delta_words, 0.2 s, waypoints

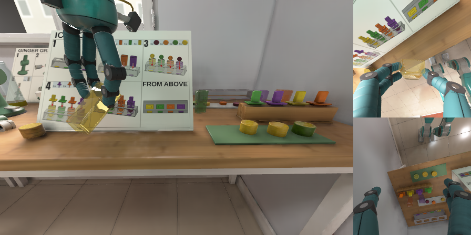R 329 -182 188, 0 100 0, -98 0 18, 126, tips 0 -75 146, 12 74 147, -12 74 147. L -131 36 201, -15 98 8, 81 17 -57, 40, tips 0 28 145, 12 -29 146, -12 -28 147. Base. Head 10 22. Camera 153, 0 37 93, 100 0 0

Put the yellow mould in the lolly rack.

R down 1 tipaway 0 L right 5 up 2 away 2 tipnear 3 ccw 13 tipright 4 close 15t500476492i500520494m500520494
